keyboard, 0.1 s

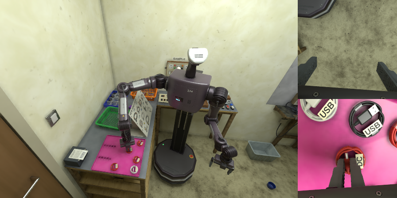R -164 988 653, 0 100 0, 97 0 26, 9. L 506 977 490, 0 100 0, 89 0 -46, 110. Base. Camera 1818, 0 59 81, 100 0 0

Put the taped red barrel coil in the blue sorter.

R> r3 x9
